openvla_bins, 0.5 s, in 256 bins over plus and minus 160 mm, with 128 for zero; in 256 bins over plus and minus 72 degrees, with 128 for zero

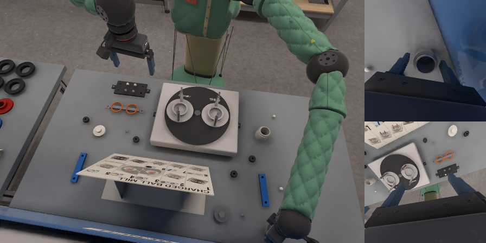R -154 -175 665, -1 45 89, -96 -26 12, 110. L 339 403 766, 11 56 82, -75 59 -30, 76. Base. Camera 903, 0 -45 -89

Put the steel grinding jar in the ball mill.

128 128 128 128 128 128 255 128 127 127 128 128 128 105 128 128 128
